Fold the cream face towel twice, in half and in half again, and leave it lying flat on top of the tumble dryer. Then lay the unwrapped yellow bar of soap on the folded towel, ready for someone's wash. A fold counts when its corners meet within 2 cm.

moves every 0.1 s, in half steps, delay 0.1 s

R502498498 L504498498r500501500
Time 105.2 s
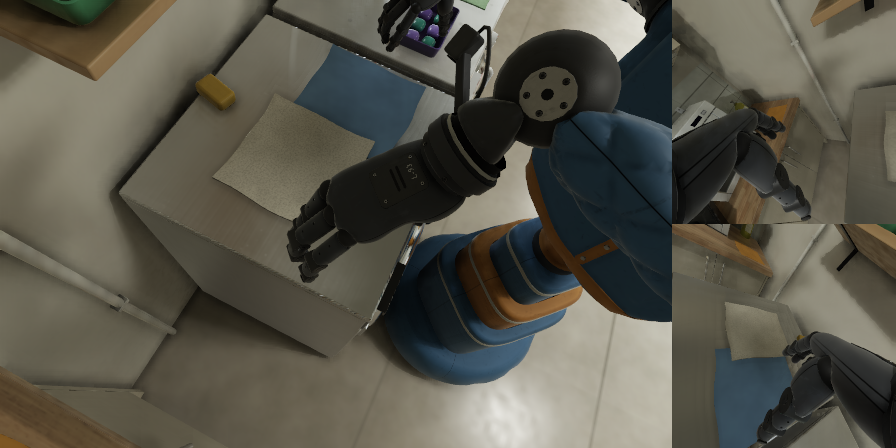C566 R555640410500600500405500468096t517487622i529606624m506607625r482607621e638620457 L516595289500600500595500532096t517513622i529394623m506393625r482393621e596559242

R490506485500506500500t500506502i499494501m500494500r501494500 L503514492500504500500t500495502i499506501m500506500r501506500
R470518465500518500500t500511502i499489501m500488500r501488500 L504540482500510500500t500489502i499511501m500512500r501512500
R453528447500524502500t500512501i499489501m500488500r501488500 L503564474500514500500i499511501m500512500r501512500
R444534436500524502500t500511500i499488500m500488500r501489500 L501576470500514500500t500489500i499512500m500512500r501512500
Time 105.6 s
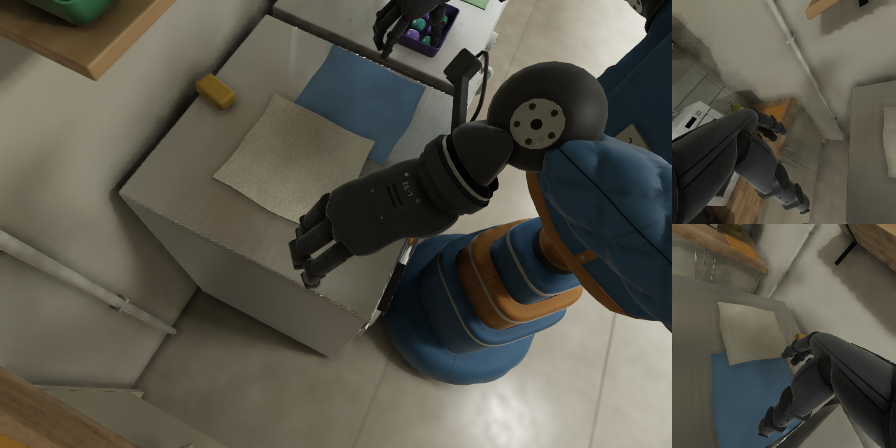C566 R548644404500600500402500478082t517497624i528595625m506597625r483596621e628617459 L516603286500600500596500526083t517503624i528405625m506404625r483404621e596563237

R450530440500522502500t500510500i499488500m500488500r501488500e394454511 L503568474502510500500t500490500i499512500m500512500r501512500
R466520460500516502500t500502500i500499500m500499500r501494500e419446509 L504546480502508500500t500490500i499511500m500512500r501512500
R479514474500510502500t500513500i500494500m500496500r501494500 L505528486500506500500t500489500i499511500m500512500r501512500
R482512476500508502500t500504500i500497500m500496500 L505524490500504500500t500490500i499510500m500511500r501506500
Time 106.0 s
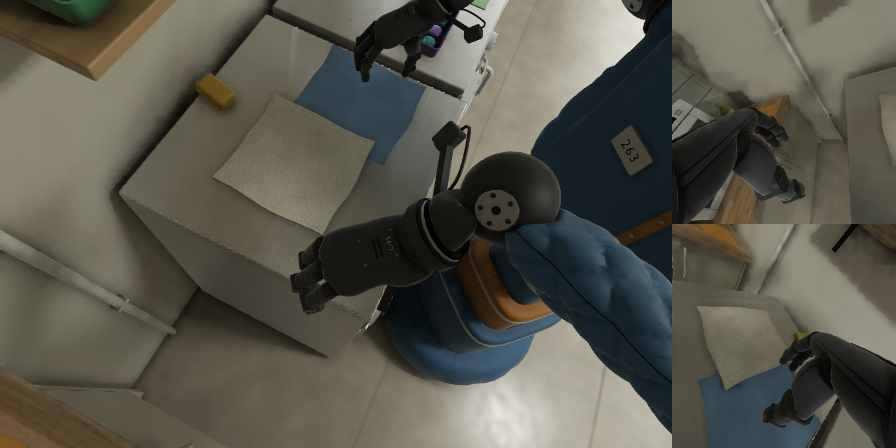C566 R539650394500600500400500490066t517506624i527588625m506589625r484586621e610607461 L516615282500600500598500520057t517491624i527419625m506418625r484419621e598570232

R482510476500508500500i500496500m500495500 L503526490500504500500t500491500i500505500m500505500r500505500
R482510478500508500500t500505500i500497500e451476491 L501528486500504500500t500500499m500501500r500504500
R478512478500510502500t500499500i500500499e464522480 L502530484500506502500t500502500i500501500m500501500r500501500
R473516471498512502500i500501500e470576461 L504536484500506502500t500497500r500502500
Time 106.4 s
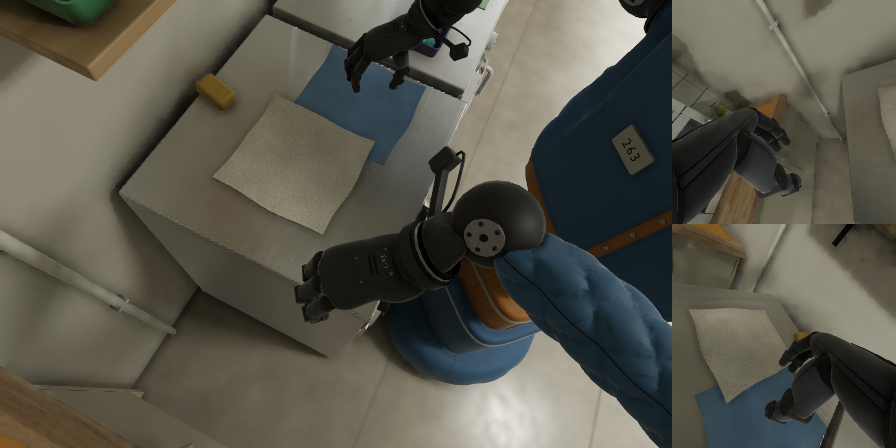C566 R534653389499600501400499497055t517512624i527582625m506585625r484584621e599604459 L515622279500600500599500516046t517486623i526424625m506423625r485424621e598573229

R470520463500514500500t500498500i500501500m500499500e468602444 L504546484500508500500t500490499i500506499m500503499
R466524456500514500500e463596434 L504550480500508500500t500499500i500501500m500501500r500501500
R455528447500518502500 L503560474500510500500t500499500
R444536436500522502500 L503574470500512500500
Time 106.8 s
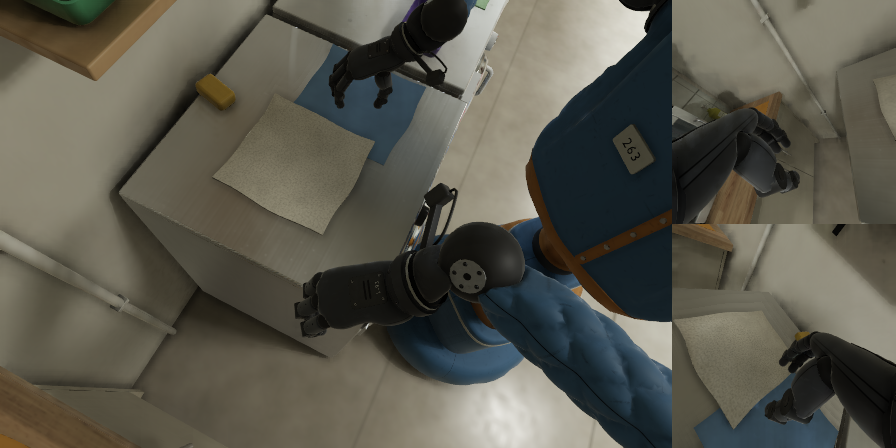C566 R527658382500600500400500507057t517510624i527584625m506584625r484584621e594619449 L515631276500600499599500511039t517481623i526427625m506425624r485425621e599578227

R439540429500524502500 L504586466502514500500
R437540427500526502500 L504588466502514500500
R437540429500526502500 L504586466500514500500
R439540431500526502500 L503584470500514500500
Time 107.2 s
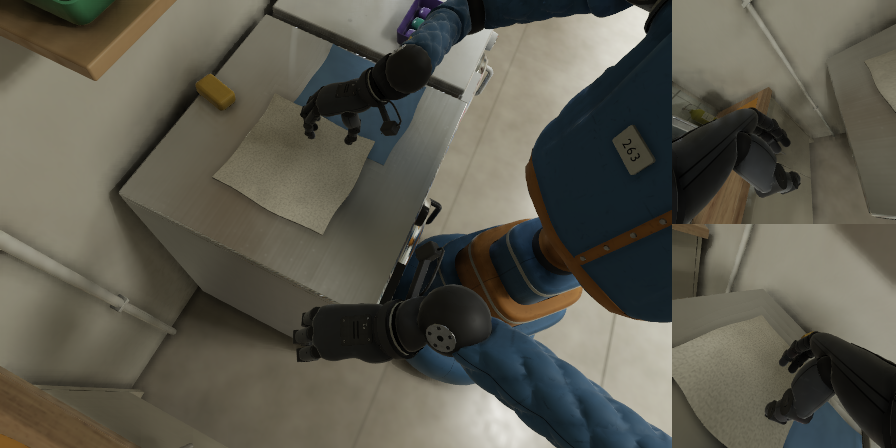C566 R511668365499600500404499528057t517510624i527584625m506584625r484584621e581638421 L515653268500600500600500499040t517482624i526426625m506425625r485425621e603590222

R446536440500526502500 L503572472500514502500
R455530451500526502500 L503558476500514502500
R473518471500520502500 L504536484500510500500
R493506489
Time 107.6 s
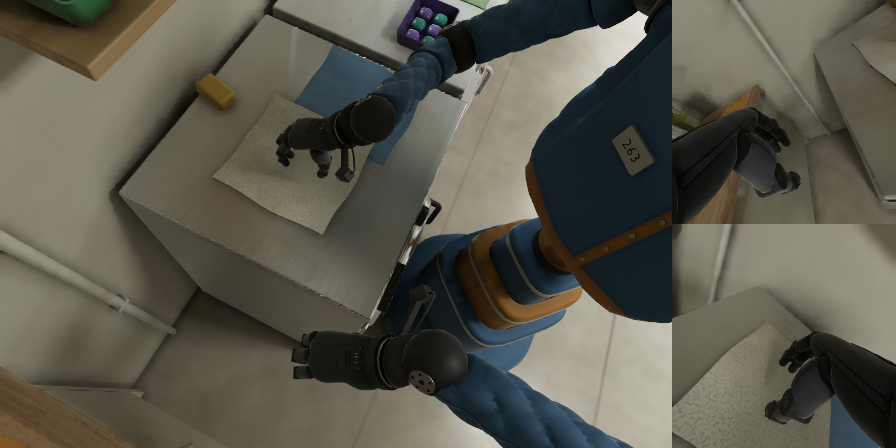C566 R501675354499600501410499544057t517510624i527584625m506584625r484584621e575640403 L515666263500600500599500489040t517482624i526426625m506425625r485425621e604597221

hold
hold
R502498502
hold
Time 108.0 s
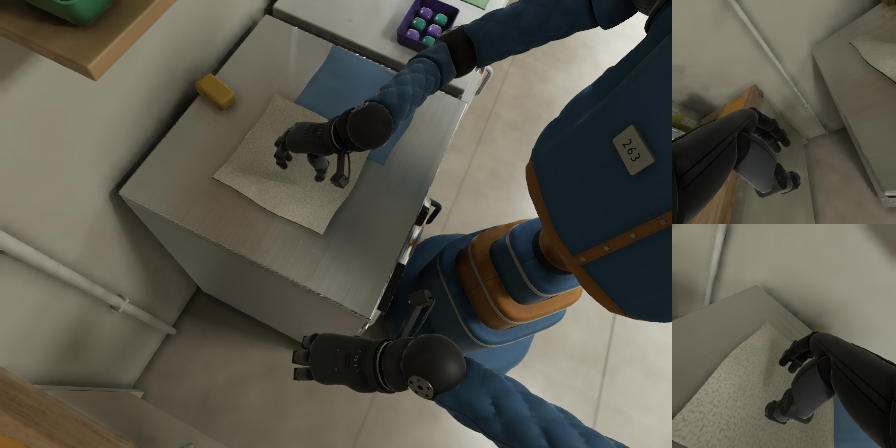C566 R501675354499600501411498545057t517510624i527584625m506584625r484584621e575641402 L516666263500600500599500489040t517482624i526426625m506425625r485425621e605597221

hold
R502496502 L504494502
hold
hold
hold
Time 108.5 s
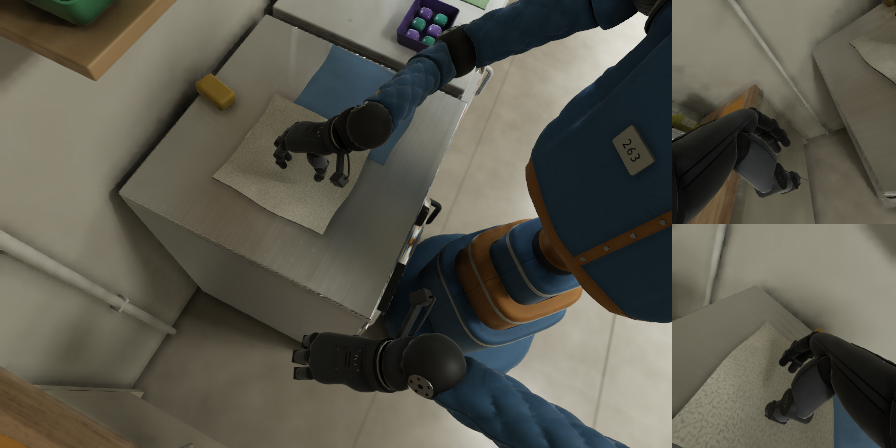C566 R501675354499600501411498545057t517510624i527584625m506584625r484584621e575641403 L516666264500600500599500489040t517482624i526426625m506425625r485425621e605597221

R504524502500502500500e502502500
R504552504500504500500e508508499
R503556506
R504542502
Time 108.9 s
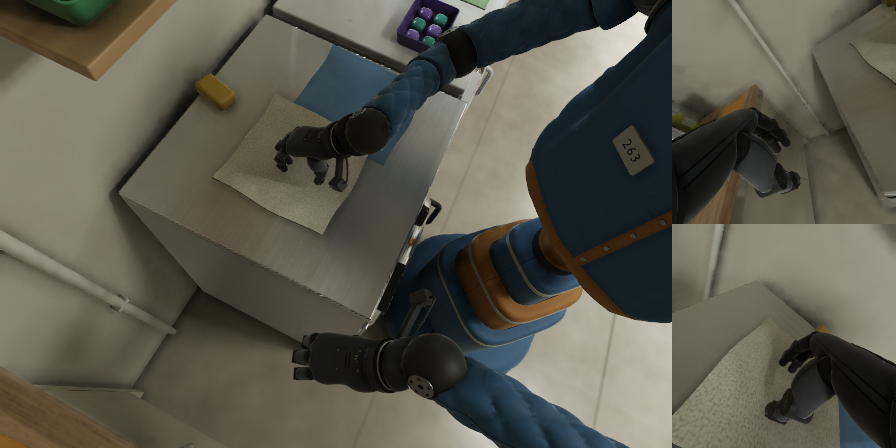C566 R501682355499600501411499547057t517510624i527584625m506584625r484584621e576642403 L516666263500600500599500489040t517482624i526426625m506425625r485425621e605597221

R504522500
hold
hold
hold
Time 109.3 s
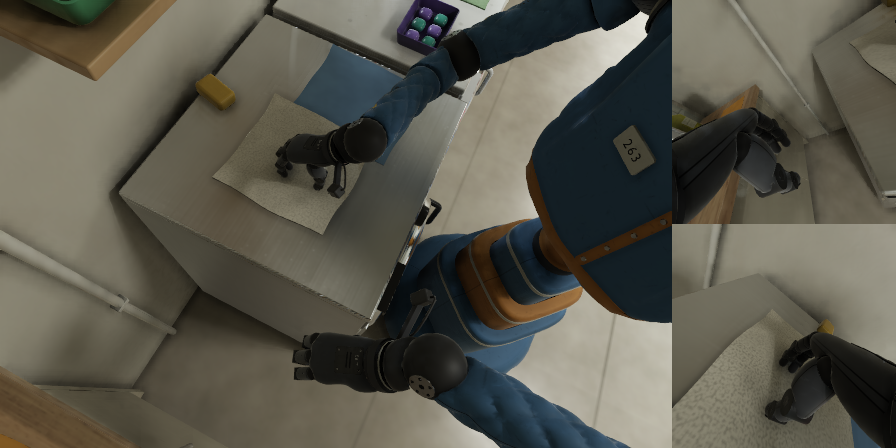C566 R501686355498600500412498547057t517510624i527583625m506584625r484584621e577643402 L516666263500600500599500489040t517482624i526426625m506425625r485425621e604597221

R512506479
R523504458
R528504445502498500500t501499500 L502498500
R531504439
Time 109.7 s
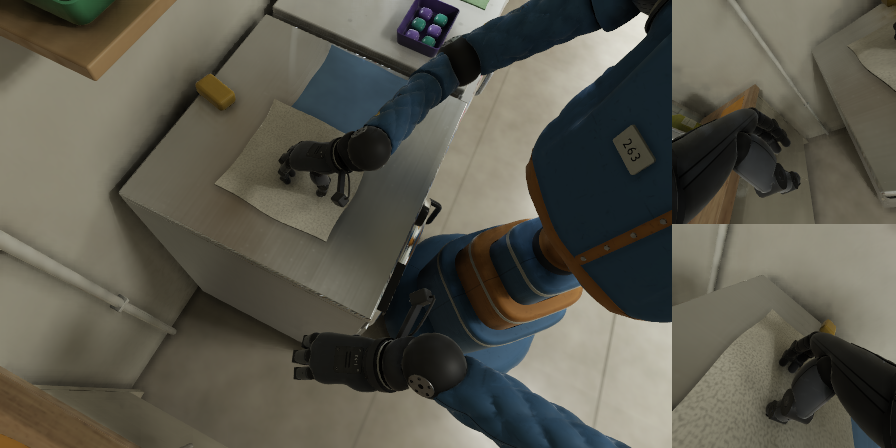C566 R504686348498600501411498546056t516511624i527584625m506584625r484584621e577644398 L516666263500600500599500489040t517482624i526426625m506425625r485425621e604597221

R533502437500498500500t501498499
R533502437500498500500
R531500439t501497500e499502456
R531500439500498500500
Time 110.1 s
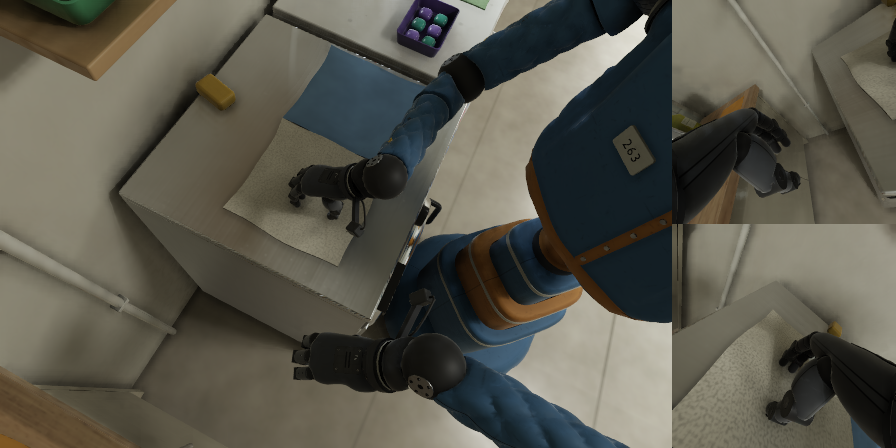C566 R510686336498600501411498545057t517510623i527584625m506584625r484584621e578645391 L516666264500600500599500489040t517482624i526426625m506425625r485425621e604597221

R528500445
R525494454500498500500t501503500i500497500m500497500r500497500 L504498504500502500500
R519466476t500505500i500495500m500495500r500495500 L504502523500508502500
R516436502t500506500m500495500 L505508547500514502500
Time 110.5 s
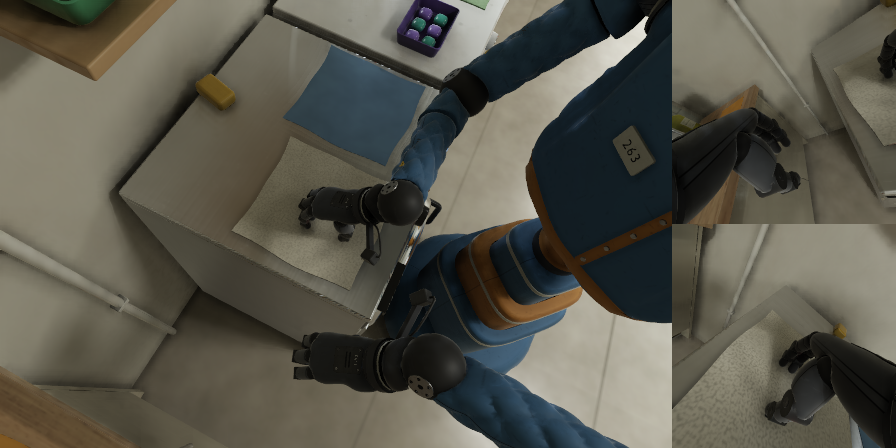C566 R515683325498600501410498544053t517512623i527581625m506581625r484581621e578646382 L516667265500600500599500487040t517482624i526426625m506425625r485425621e604597222

R535436534t500505500i500495500m500495500r500495500 L505514565500518502500
R560460563t500504500i500495500m500495500r500496500e515512566 L506516573500518502500
R574484578500498500500t500504500e529516584 L508518579502518502500
R578496583502498500500t500511499i500494499m500497499r500498500e539516587 L505518581502518502500
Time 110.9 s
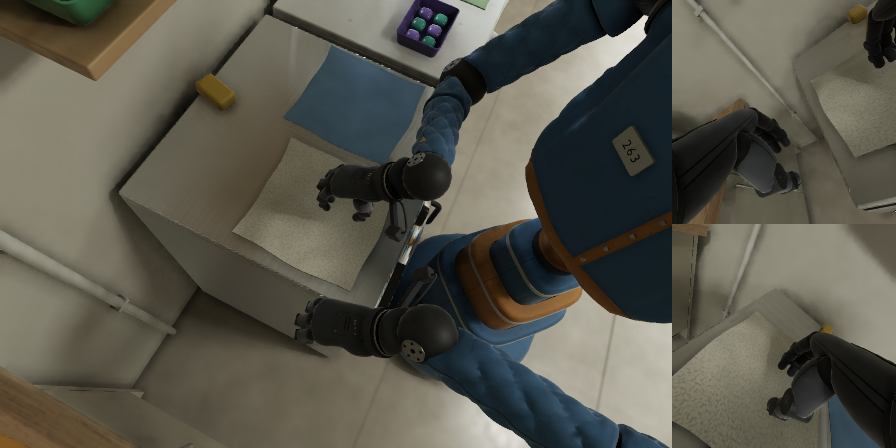C566 R524674334498600501410498544043t517516623i526576625m506576625r485576621e579647390 L516670278499600500597501475040t517482624i526426625m506425625r485425621e602599226

R578502583502500500500t500501500i500499500m500499500e545514585 L506518575500516502500
R576504578t500499500i500501500e547508583 L507516571500516502500
R567504567e543500573 L506514561502518502500
R555502554502500500500m500501500 L505510547502516502500
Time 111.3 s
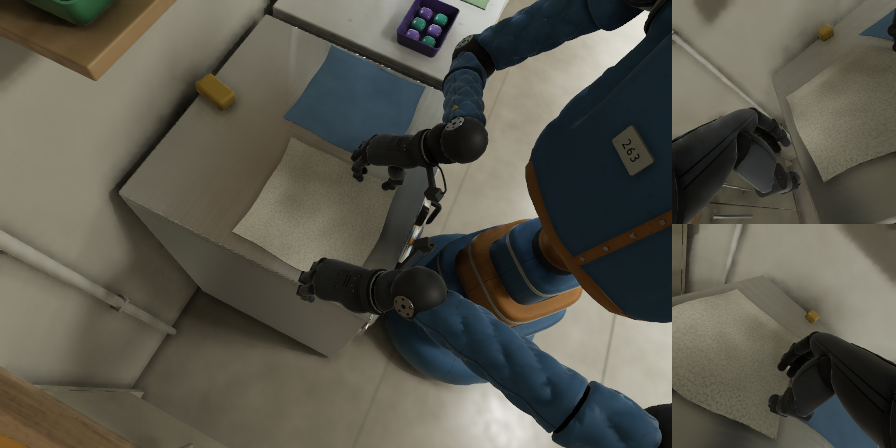C566 R541675353497600501410497543038t517519623i526574625m506574625r485575621e591649413 L517675296498600501592503461040t517482624i526426625m506425625r485425621e597603237

R531500531 L503504524500510502500
hold
hold
L502496498
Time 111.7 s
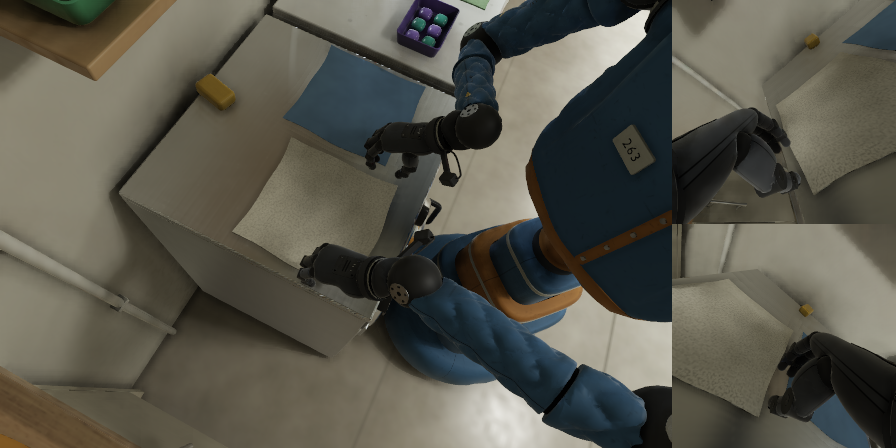C566 R545675357497600501410496543040t517519623i526575625m506575625r485575621e594649417 L517675299497600501590503457040t517482624i526426625m506425625r485425621e596604239

hold
hold
R504498498
L504496498
hold
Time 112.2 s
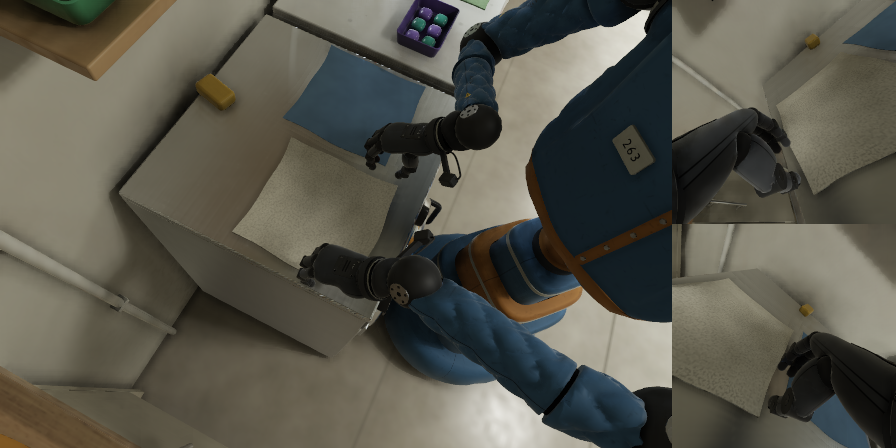C566 R545675357497600502410496543040t517519623i526575625m506575625r485575621e594649417 L517675299497600501590503457040t517482624i526426625m506425625r485425621e596604239

hold
hold
R494510483 L512508517
R485522468 L520522534
R485532466500498500500 L524534539500498500500
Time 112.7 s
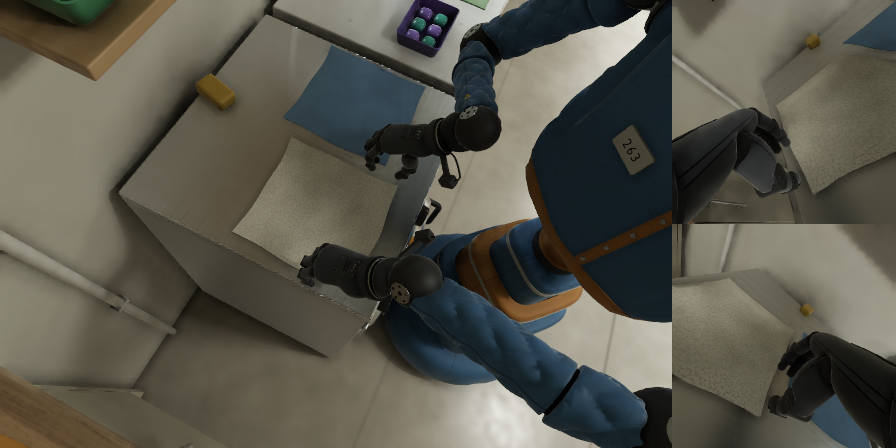C566 R544677354497600502410497543040t517519623i526575625m506575625r485575621e594650413 L519677302497600501590503457040t517482624i526426625m506425625r485425621e596605241

R489538475 L519538530
R494536485 L512538519
R499530494t500502500i500498500m500497500r500497500 L507532509t500497500i500502500m500503500r500503500
R500516498t500504500m500499500 L502518502t500496500i500503500m500501500
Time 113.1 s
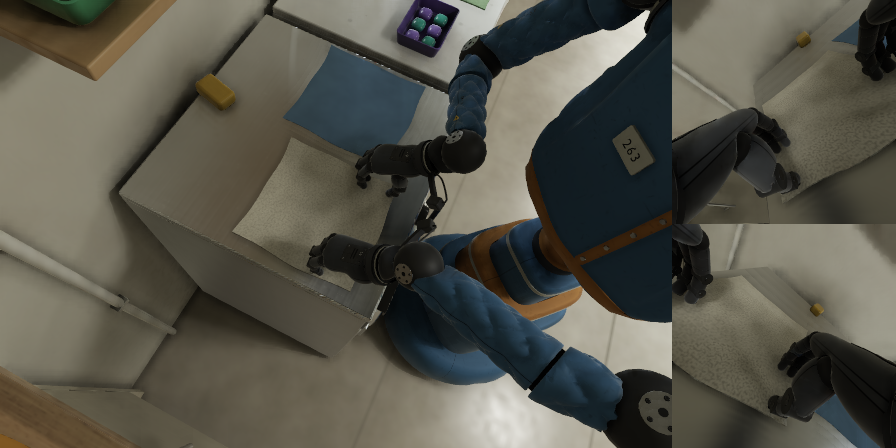C566 R541685350497600502409497542040t517519623i526575625m506575625r485575621e595652410 L521685307497600501591503458040t517482624i526426625m506425625r485425621e597610245

R500506502t501514498i499493499m500496499r500495500 L500506502t501486498i499508499m500504499r501506500
R496506504t503527493i499486497m500493498r500496500 L496506502t502474493i499514496m500507498r501506500
R493506505t504532489i499482495m500490497r500496500 L496506502t504467488i498519494m500510497r500506500
R496504504t503524491i499485496m500491498r500496500 L496504500t503475490i499516495m500509498r500505500
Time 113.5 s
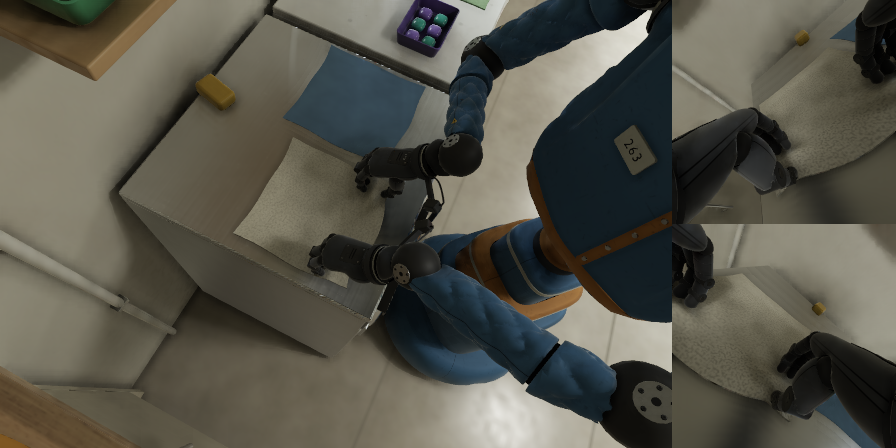C566 R540686350497600501409497542021t517531621i525568624m506571623r485570621e594651411 L521686308497600501591503458021t517469622i525434624m506430623r485431621e596611246

R500500504t501513495i499489497m500493499r500495500 L498500500t502485494m500507499r500504500
R500500504t501513495i499489497m500494499r500495500 L498500500i499511498m500505500r500504500
R498500504t501514494i499488496m500493499r500495500 L498500502t502485494i499512497m500506500r500504500
R496500504t501515494i499487496m500493499r500496500 L498500502t502483493i499514496m500506499r500504500
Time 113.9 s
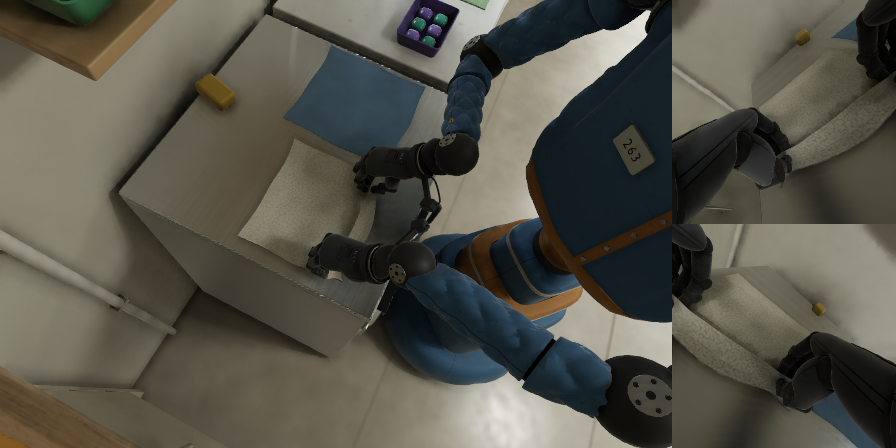C566 R539686350497600501409496542002t519544618i525561623m506564622r486564621e594651411 L519686309497600501591504458002t518458619i525440623m506438622r486437621e596611248

R496502504t501516494i499486496m500492499r500496500 L496502502t502482492i499514495m500506499r500504500
R495502506t502516493m500492498 L496502502t502481492i499515495m500507499r500504500
R495502506t502518492i499484495m500491498r500497500 L496502500t503480491i499516494m500507498
R495502506t502519491m500491497r500497500 L496502500r500502500
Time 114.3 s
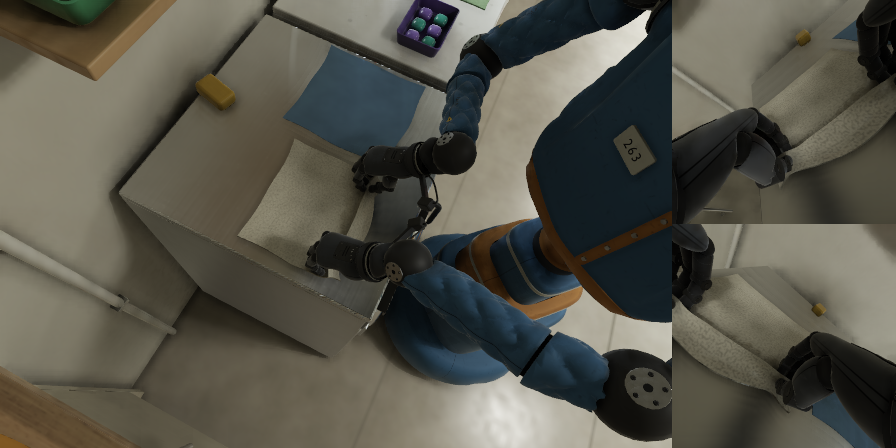C566 R538686351497600501409496542001t519544619i525561623m506562623r486560621e594651411 L518686309497600501591504458001t518458620i525441623m506441623r486442621e596611249

R495502506i499483494m500491497 L496504502t503479490i499517493m500507497r500502500
R498504504t502520491m500491497r500498500
hold
Rt502521490i499483493m500491496r500498500 Li499517494
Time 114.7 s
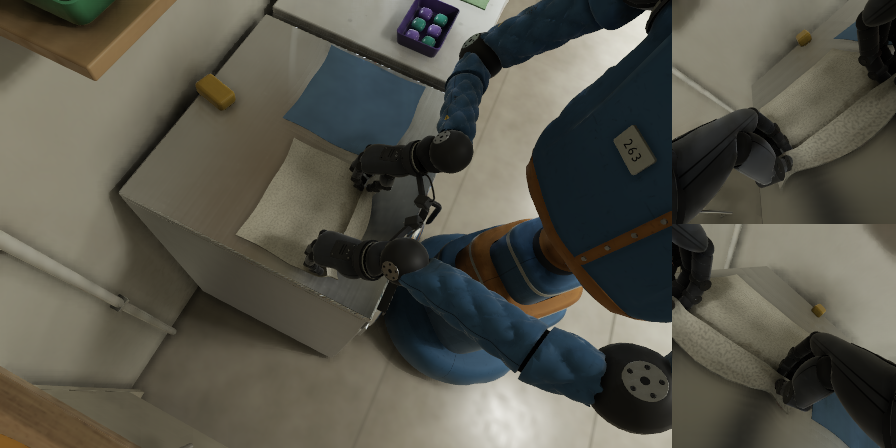C566 R537686351496600501410496542001t519543620i525560624m506561624r487557621e593651411 L517686310496600501591504458000t518458620i525440624m506441623r487444621e595611251

Rm500490496
Li499518493
Lt503478490r500501500
Re491494505 Lm500508498
Rt502521490e472480515
Re457466522 Lt503477489i498519493m500508497r500501500
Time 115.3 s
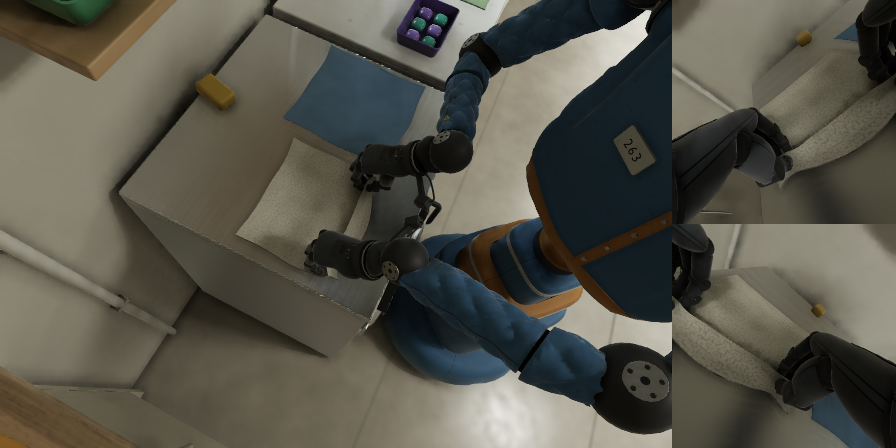C566 R537686351496600501410496542001t519543620i525560624m506561624r487556621e591649413 L517686310496600501591504458000t518458620i525441624m506442624r487445621e595611251

Re452460521
Ri499482493e450458519 Lr500501500
Re452456515 L504504496m500508497r500501500
Re455454511 Li498519492
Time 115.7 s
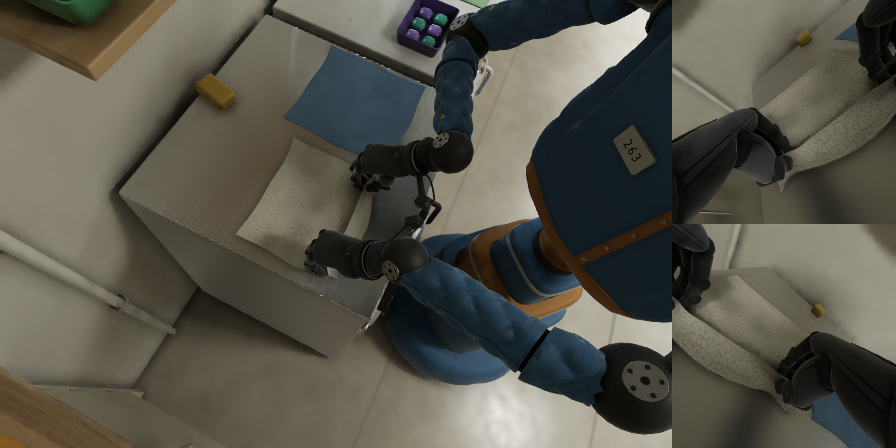C566 R537686351496600502410496542001t519543620i525560624m506561624r487556621e580640417 L517686310496600501591504458000t518458621i525441625m506442624r487446621e595611251

Re455454507
Re457454504 Lt503476488r500501500
Rt502522490e460454500 Lm500508496
Re460452498
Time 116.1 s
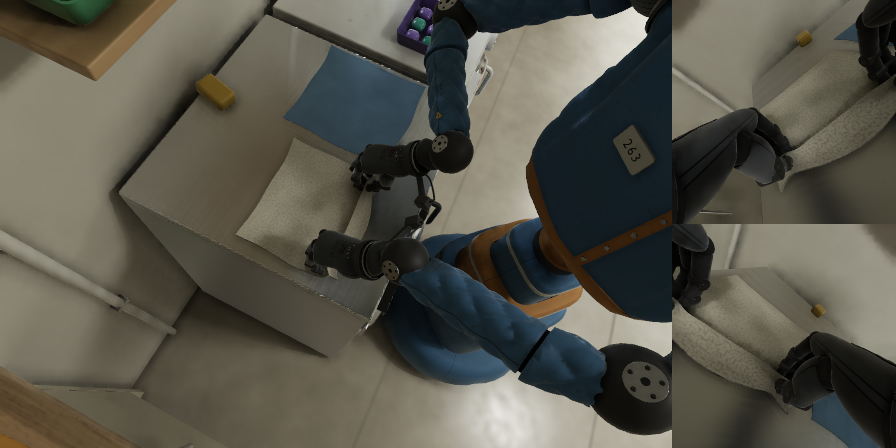C566 R537686351496600501410496542001t519543620i525560624m506561624r487556621e573632417 L517686310496600501591504458000t518458621i525441625m506442624r487447621e595611251

Rr500499499e462454494
Rm500489496e465454492
Ri498481492e465452488
Rt502522489e465450484
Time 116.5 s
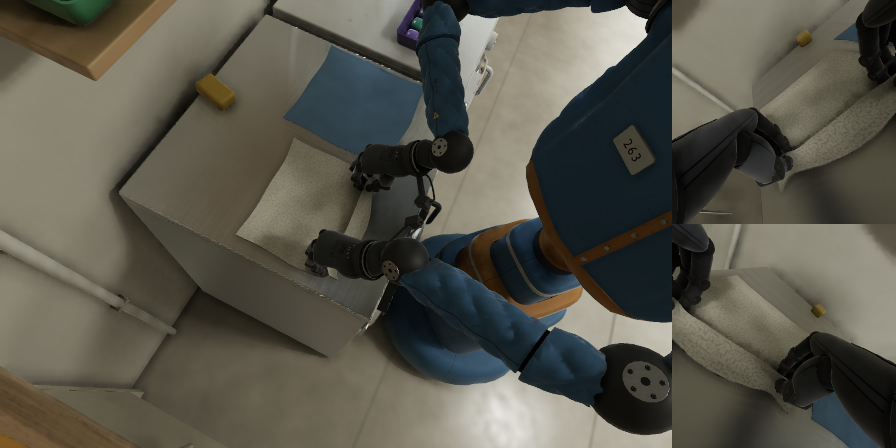C566 R537686351496600501410496542001t519544620i525560625m506561625r487555621e565622416 L517686310496600501591504458000t518458621i525441625m506443624r487447621e595611251

Re468452482
Re470452479
Re470450475
Re473450471
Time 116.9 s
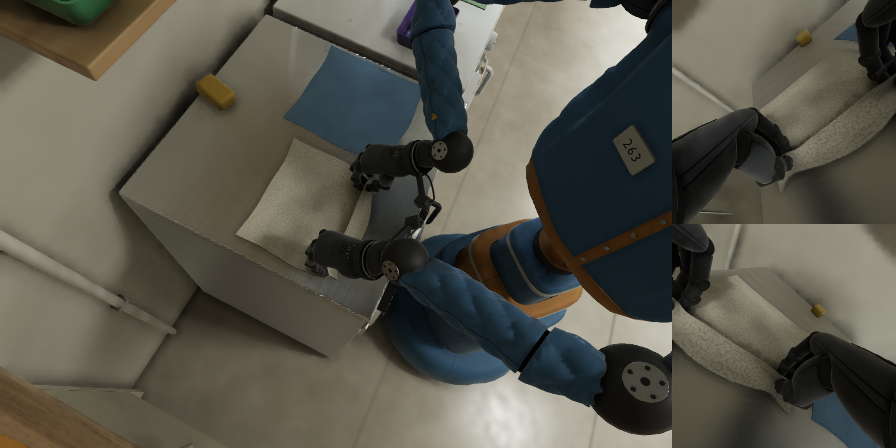C566 R537686351496600501410496542001t519544620i525560625m506561625r487555620e556608411 L517686310496600501591504458000t518458621i525441625m506443624r487447621e595611251

Re475450469
R506498501e479454472 L506498497
R512476497499500494500e487458491 L515476494
R521448492497500490500r500499500e493460509 L521448490
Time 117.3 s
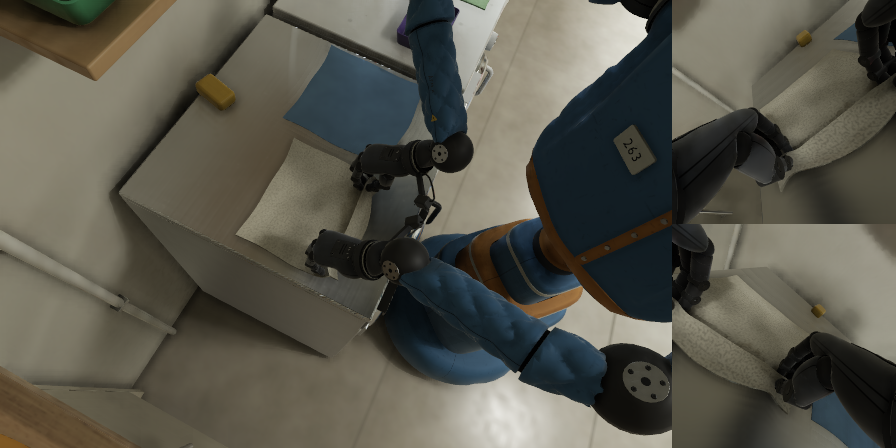C566 R537685351497600501409497542001t519544620i525560625m506561625r487555620e552599407 L518685310497600501591503458000t518458621i525441625m506443624r487447621e595610249

R525422489495500489500m500488495e496454518 L528420487500500500500i498520492
R530410487495500489500e498452518 L534408485500500498500
R532406485495500489500i498480492e499450512 L534404485m500509497
R532406485497500490500e497442506 L532404485498500498500t503476488
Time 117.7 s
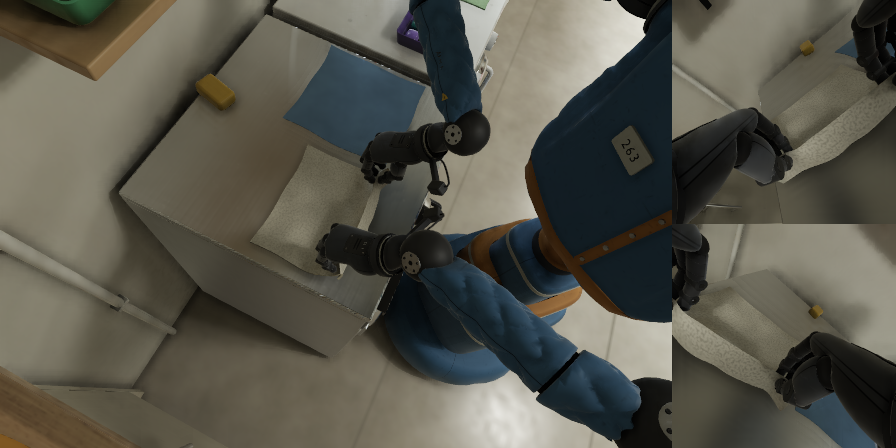C566 R542669349505600497410506542001t519543620i525560625m506561625r487554620e551588410 L523669307497600501591503458000t517458621i525441625m506443624r487447621e596599237

R530406485497500490500e499444506 L534404485
R528406485495500489500t502523488e503450508 L532402485t504475488i498521491m500509496r500501500
R526406487495500489500e505452511 L530404487500500496500
R521404490497500490500e507450509 L525402491e501468488
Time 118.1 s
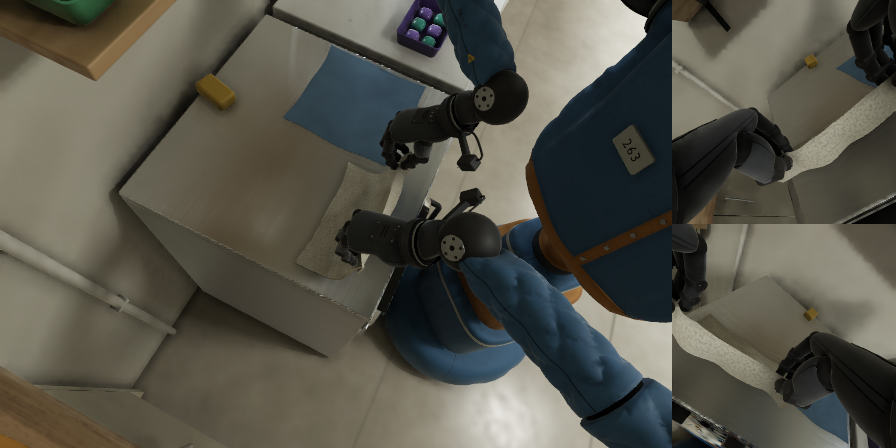C566 R549649346512599494410514542001t519543621i525560625m506561625r487554620e552577412 L529649304497600501591503458000t517457621i525441625m506443624r487448621e598587230

R517406494497500490500e509452513 L519404492r500501500e505448486
R511414495495500489500e512460515 L515412494498502498500e505440492
R504428496495500489500e510470517 L508424497
R498454502497500492500e509484513 L502452502500500498500
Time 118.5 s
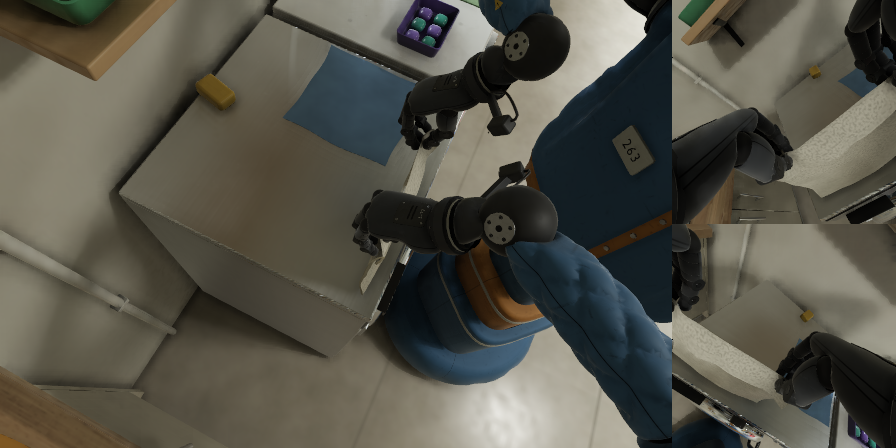C566 R552629344520598490412522542001t519543621i525560625m506561625r487554620e554568415 L533629303499600500591501458000t517457621i525441625m506443624r487449621e599577227

R485492506500500498500m500488495e505498513 L485492508504500502500
R472526513504500504500 L472528513503500506500
R462546518503500508500 L462546518503500508500
R457556522503500510500t502524488r500499500 L457554522505500511500
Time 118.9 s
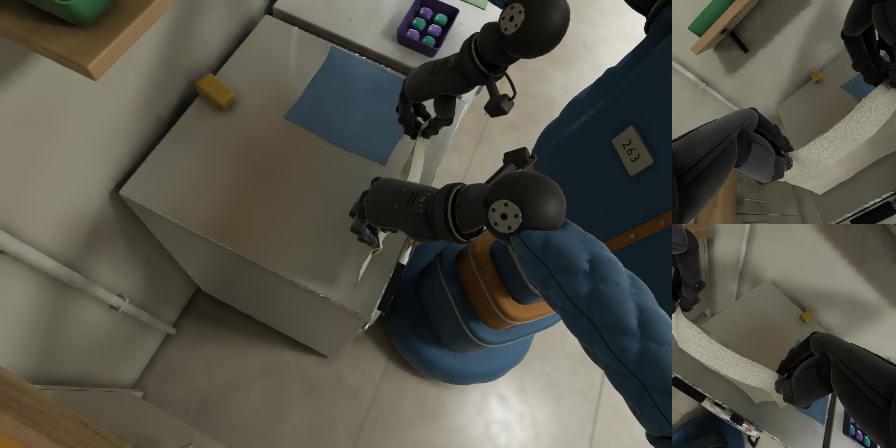C566 R547630346520598491412522542001t519543621i525560625m506560625r487554620e555570418 L528630305497600502591504458000t517457621i525441625m506443624r487449621e597580231

R457558522505500511500 L457558522505500511500
R457560522505500511500 L458560520505500511500
R458560520505500511500i498480492 L458562520505500511500
R460562520503500510500 L458564518505500511500
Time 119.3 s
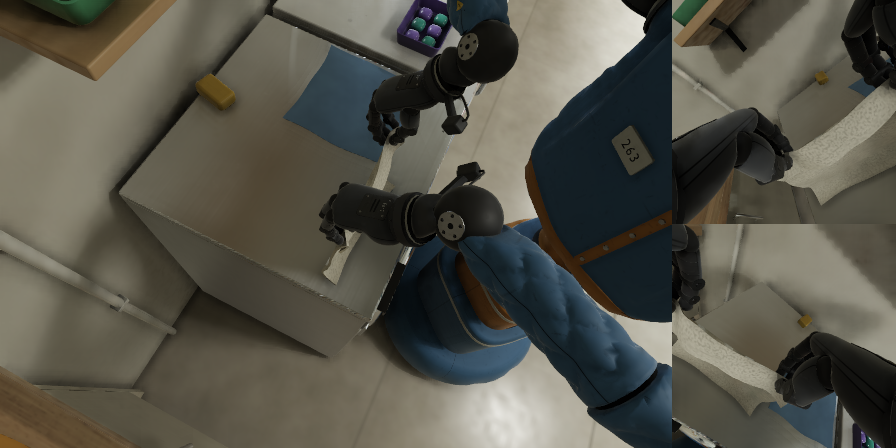C566 R537644351513599494410515542001t519543621i525560625m506561625r487553620e555577420 L518643310490599505590511458000t517457621i525441625m506443624r487449621e594590238

R460562520503500510500 L460564518503500510500
R460562520505500511500 L460562520505498511500
R460560520505500511500 L460562520505498511500
R464558516503500508500 L462558516505500511500e500554554
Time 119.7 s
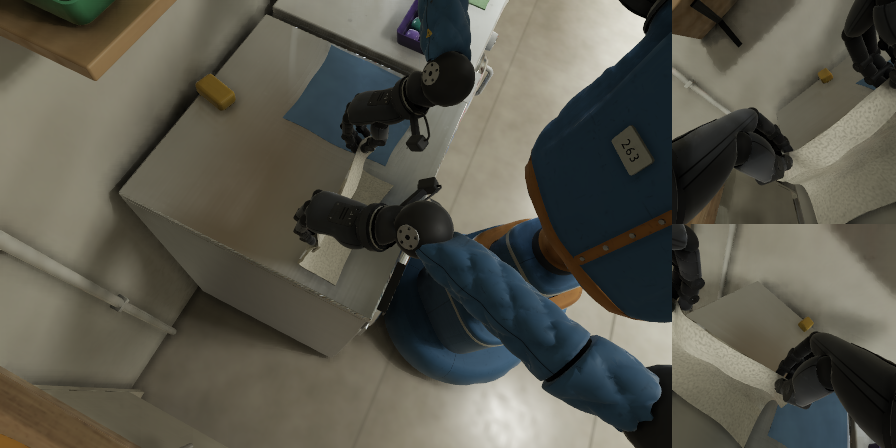C566 R528656355507600497410508542001t519543621i525560625m506561625r487553620e555582421 L509655314484598508589518459000t517457621i525441625m506443624r487449621e593597245

R470548513503500508500i498479491 L470548513505500511500e505554549
R479534510503500510500 L479536510503500510500e506540539
R489516505 L492518503
Lt504475488
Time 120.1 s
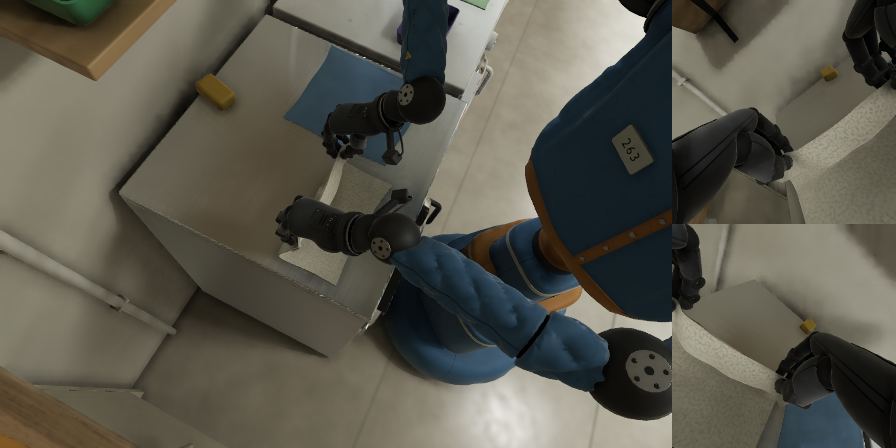C566 R520668359500600500409500543000t519543621i525560625m506561625r487553620e555588419 L501667318477597510588525459000t517457621i525441625m506443624r487449621e593608256

hold
L504498498
Lt504475487i498523490m500510495
hold
hold
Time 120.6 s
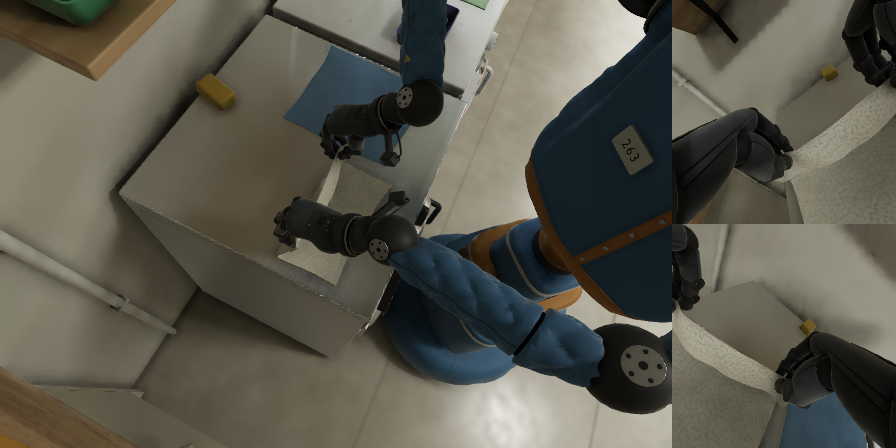C566 R520668359500600500410500543000t519543621i525560625m506561625r487553620e555588419 L501667318477597510588526459000t517457621i525440626m506443625r487449621e593608256

R515498494 L513498493499502494500
R530498487502502500500 L521500488495502489500
R540504480502504502500 L532502483493504487500
R549510475502504502500 L541508478494504485500
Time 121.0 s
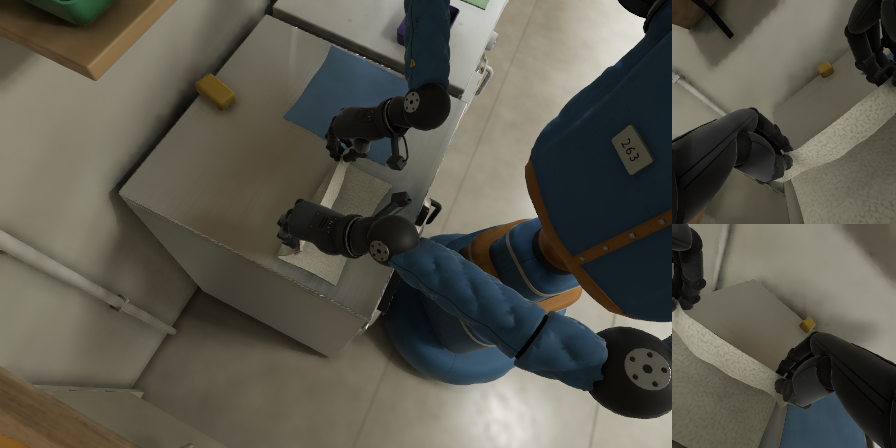C566 R524668357500600500410500544000t519543621i525560625m506561625r487553620e554589418 L504668316482598508588520457000t517457621i525440625m506443625r487449621e593607255

R557516470500504500500 L547518475494504485500
R560522468500504500500e488522459 L549524475492504485500
R555526474502504500500 L547526475492504485500
R546526479502504502500 L543526478494504485500
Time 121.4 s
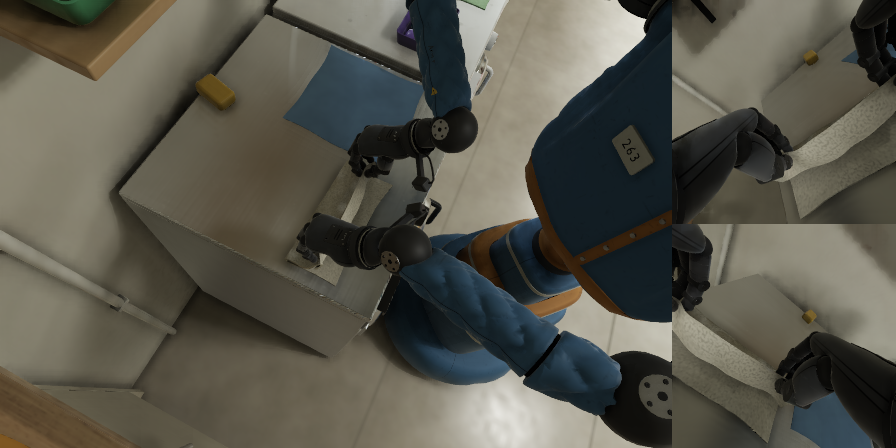C566 R536673351499600501412499547000t519543621i525560625m506561625r487553620e552594409 L515674310494600502588506454000t517457621i525441625m506443625r487449621e595606247

R534524485 L532524483
R521520490 L521518490r500501500
R508516497 L509516495
R498512504 L498512502
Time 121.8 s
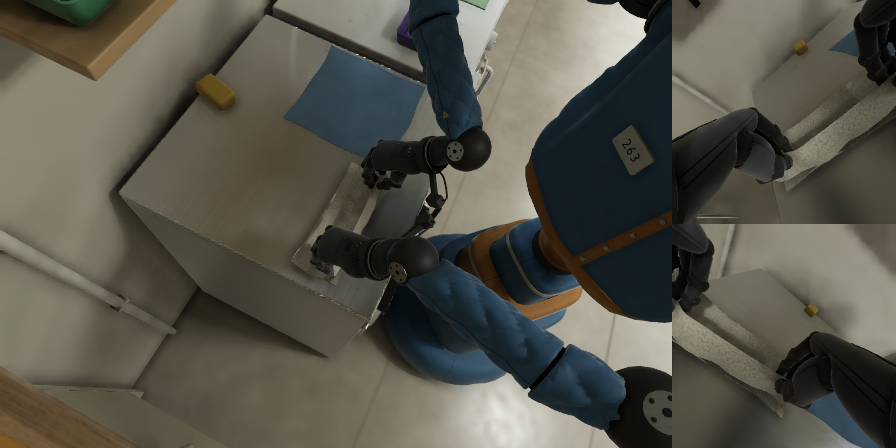C566 R541678348498600501412498547000t519543621i525560625m506561625r487553620e552599405 L519678308498600501588502453000t517457621i525441625m506443624r487449621e596607244

R489510507 L491510507
R487508509 L487508507
R487506509 L487506507
R489506507 L489506507
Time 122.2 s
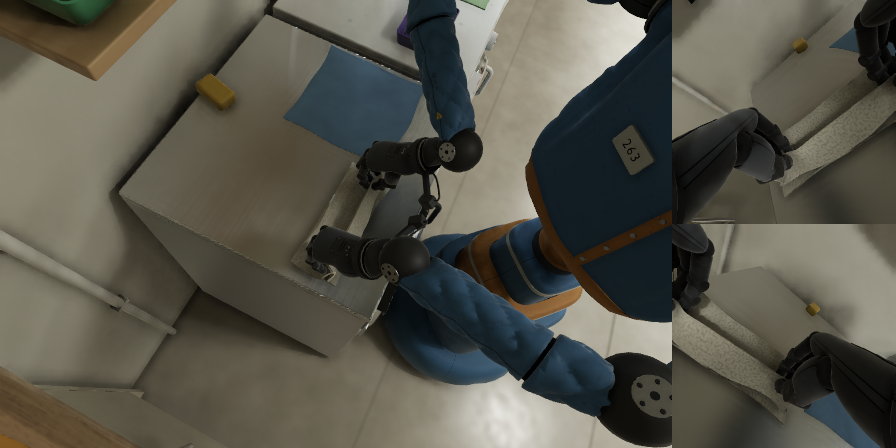C566 R538681350498600501412498547000t519543621i525560625m506561625r487553620e552600407 L516681310498600501588502453000t517457621i525441625m506443624r487450621e595609249

R496502504
hold
R502496500500500500500
hold
R502494500 L502494498
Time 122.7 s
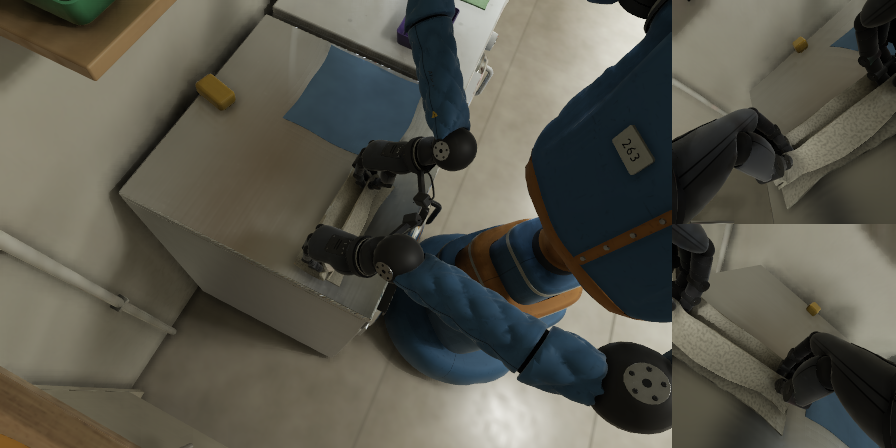C566 R537681351499600501412498548000t519543621i525560625m506561626r487553620e552600407 L515682310498600501588502453000t517457621i525441625m506443624r487450621e595610251

R502478500 L502478498503500506500
R498458502e496472504 L500458498506500515500
R489442505 L494442503508500517500
R481434510 L485434508510500517500
